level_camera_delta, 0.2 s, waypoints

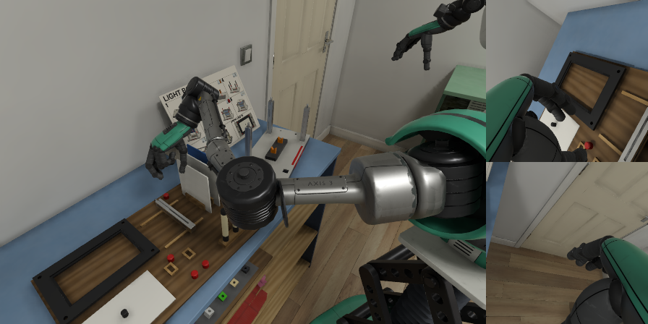R 559 302 949, 0 100 0, -48 0 88, 96, tips 15 -12 123, 21 106 124, 4 106 125, -13 107 122, -28 104 102. L -193 463 573, 4 97 -23, 92 5 39, 42, tips 16 -18 125, 24 -75 126, 6 -75 125, -10 -40 66, -21 -39 59. Base. Camera 1554, 0 60 80, 100 1 0

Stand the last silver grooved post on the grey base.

R500500500500500500500 L495521499506486495499t500499500i500501500m501500500r500500499l500500500 B500500500
